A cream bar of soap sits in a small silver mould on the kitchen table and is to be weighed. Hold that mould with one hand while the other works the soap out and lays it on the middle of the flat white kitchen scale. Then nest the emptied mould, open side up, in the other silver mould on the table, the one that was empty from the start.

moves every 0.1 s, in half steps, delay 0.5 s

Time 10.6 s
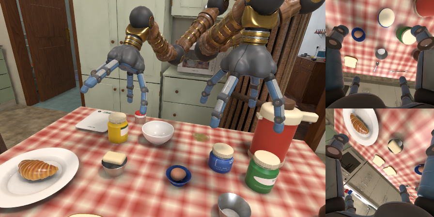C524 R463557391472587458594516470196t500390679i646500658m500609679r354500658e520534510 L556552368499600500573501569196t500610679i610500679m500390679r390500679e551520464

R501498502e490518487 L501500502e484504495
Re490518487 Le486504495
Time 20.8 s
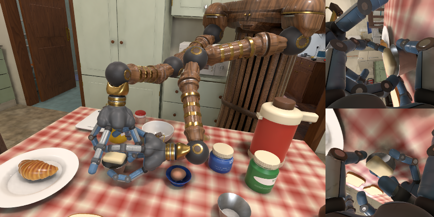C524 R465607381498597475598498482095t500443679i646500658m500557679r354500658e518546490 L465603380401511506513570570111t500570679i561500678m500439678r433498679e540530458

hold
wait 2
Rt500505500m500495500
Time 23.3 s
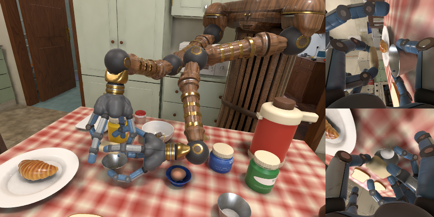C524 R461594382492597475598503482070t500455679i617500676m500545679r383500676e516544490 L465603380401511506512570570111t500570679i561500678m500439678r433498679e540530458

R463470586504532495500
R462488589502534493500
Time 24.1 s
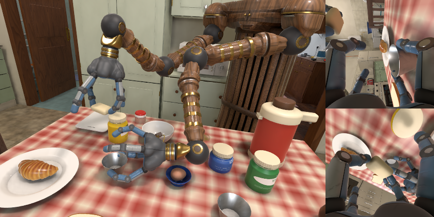C524 R448571408485597480586502449070t500455679i616500676m500545679r384500676e507548502 L465603381401511506513570570111t500570679i561500678m500439678r433498679e540530458

R462522592502536493500e467512563
R463530591504534495500e460508576
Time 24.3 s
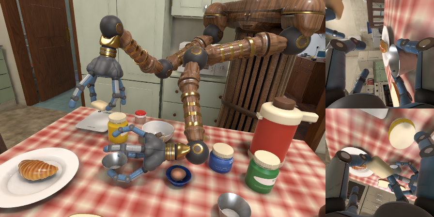C524 R444573419485597482578501438070t500455679i616500676m500545679r384500676e505553507 L465603381401511506513570570111t500570679i561500678m500439678r433498679e540530458

R462540589504532495500e474516568
R468550580501530494500e492526549
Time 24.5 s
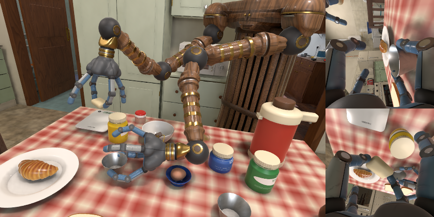C524 R439575429484598485569500428070t500455679i616500676m500545679r384500676e504557512 L465603381401511506513570570111t500570679i561500678m500439678r433498679e540530458

R470560573501528494500
R474558562502524496500
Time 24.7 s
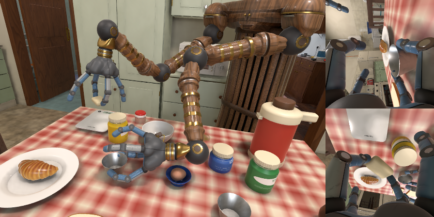C524 R435577439485598487559498419070t500455679i616500676m500545679r384500676e503561516 L465603381401511506513570570111t500570679i561500678m500439678r433498679e540530458

R478554554502522496500
R486538538502516499500
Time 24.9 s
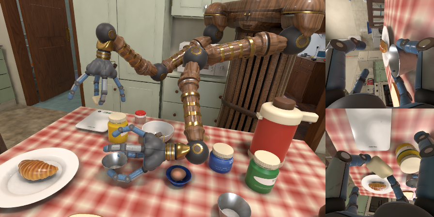C524 R431580449485598490548498412070t500455679i616500676m500545679r384500676e499562525 L465603381401511506513570570111t500570679i561500678m500439678r433498679e540530458

R496516518
hold
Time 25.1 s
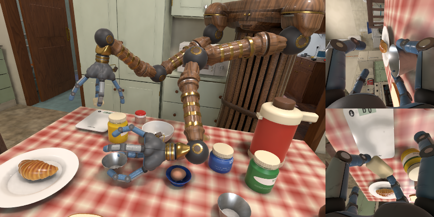C524 R427587458486599491537497407070t500455679i616500676m500545679r384500676e498566531 L465603381401511506513570570111t500570679i561500678m500439678r433498679e540530458

hold
hold
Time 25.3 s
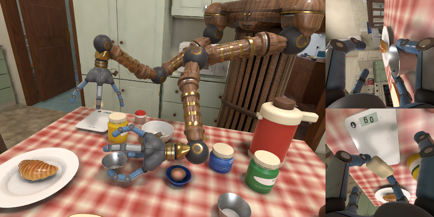C524 R424593464487599493529497404070t500455679i616500676m500545679r384500676e499569535 L465603381401511506513570570111t500570679i561500678m500439678r433498679e540530458

hold
hold
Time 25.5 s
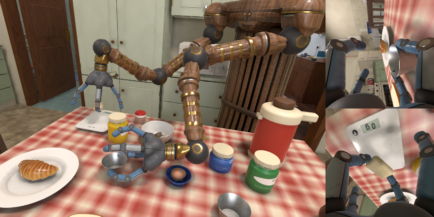C524 R423597468487599494524497403070t500455679i616500676m500545679r384500676e500572538 L465603381401511506513570570111t500570679i561500678m500439678r433498679e540530458

R502498496
hold
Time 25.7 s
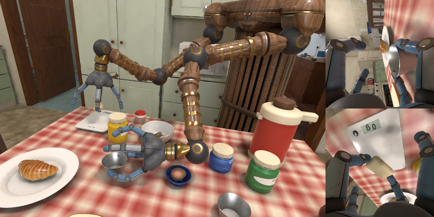C524 R423597468487599494524497403070t500455679i616500676m500545679r384500676e500572538 L465603381401511506513570570111t500570679i561500678m500439678r433498679e540530458

hold
R503496500
hold
R503500500
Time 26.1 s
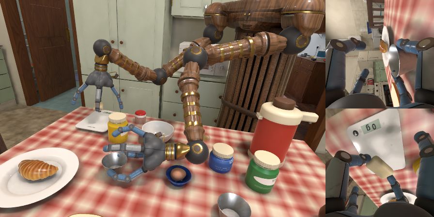C524 R423597468487599494524498403070t500455679i616500676m500545679r384500676e500572538 L465603381401511506513570570111t500570679i561500678m500439678r433498679e540530458

R503518500
R503538500
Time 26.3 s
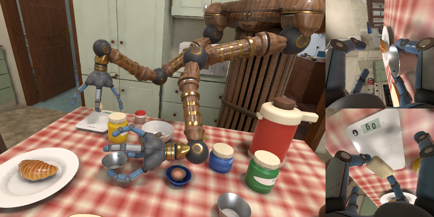C524 R423597467487599494524498403070t500455679i616500676m500545679r384500676e500572537 L465603381401511506513570570111t500570679i561500678m500439678r433498679e540530458

R504548502
R502548503
R501544502
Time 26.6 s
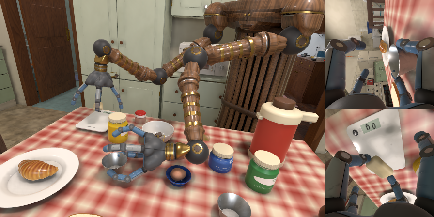C524 R423597467487599494524498403070t500455679i616500676m500545679r384500676e500572537 L465603381401511506513570570111t500570679i561500678m500439678r433498679e540530458

R503538500
R503526500
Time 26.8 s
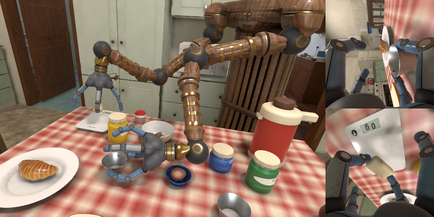C524 R423600467487599494524498403070t500455679i616500676m500545679r384500676e500572538 L465603381401511506513570570111t500570679i561500678m500439678r433498679e540530458

R503518500
R503508500
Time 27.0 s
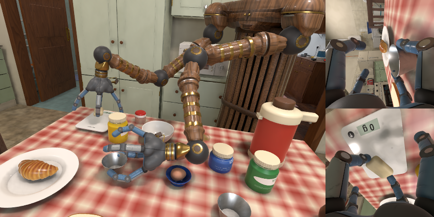C524 R423606468487599494524498403070t500455679i616500676m500545679r384500676e502575538 L465603381401511506513570570111t500570679i561500678m500439678r433498679e540530458

hold
hold
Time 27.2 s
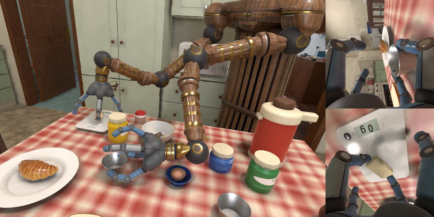C524 R423611468487599494524498403070t500455679i616500676m500545679r384500676e503576539 L465603381401511506513570570111t500570679i561500678m500439678r433498679e540530458

Rt500504499m500494498
R503498500t500501500m500499500
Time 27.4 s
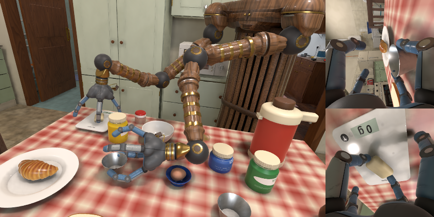C524 R423613468487599494524498403070t500455679i616500676m500545679r384500676e504578539 L465603381401511506513570570111t500570679i561500678m500439678r433498679e540530458

Rt500499500m500501500
Rt500498500m500501500
